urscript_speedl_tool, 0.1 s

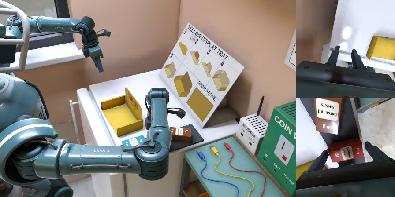R 39 860 813, 0 100 -1, 28 -1 -96, 107. L -215 757 1163, 16 98 7, 43 -1 -90, 35. Base. Camera 893, 0 63 78, 100 -1 0

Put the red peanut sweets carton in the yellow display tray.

speedl(in_tool([0.000, 0.000, 0.000, 0.00, 0.00, 0.00]), a=5) # right
rq_move(18) # right
speedl(in_tool([0.000, 0.000, 0.000, 0.00, 0.00, 0.00]), a=5) # left
rq_move(173) # left
set_base([0.000, 0.000, 0.00])
